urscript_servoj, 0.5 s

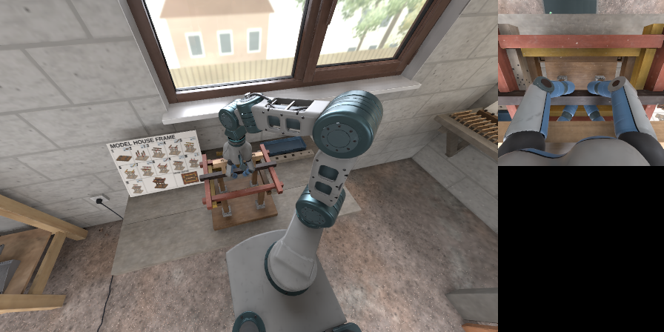R joints 45 -84 1 114 0 64 -5, 422 82 276, 0 0 -100, 72 70 0, 31, tips 0 -29 158, 29 0 158, 0 21 158, -22 0 157. Torso joints 576. Base. Head -14 52. Camera 13 144 821, 60 -15 -78, -25 -97 0
servoj([0.7847, -1.4688, 0.0200, 1.9968, 0.0004, 1.1246, -0.0884])
rq_move(206)
set_thumb([0.000, -0.029, 0.158])
set_index([0.029, 0.000, 0.158])
set_middle([0.000, 0.021, 0.158])
set_ring([-0.022, 0.000, 0.157])
set_torso([0.576])
set_base([0.000, 0.000, 0.0000])
set_head([-0.2509, 0.9019])

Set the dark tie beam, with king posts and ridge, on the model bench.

servoj([0.7811, -1.4664, 0.0090, 1.9860, 0.0005, 1.1469, -0.0876])
rq_move(237)
set_thumb([0.000, -0.021, 0.154])
set_index([0.017, 0.000, 0.153])
set_middle([0.000, 0.009, 0.152])
set_ring([-0.011, 0.000, 0.152])
set_base([0.000, 0.000, -0.0003])
set_head([-0.2525, 0.9014])
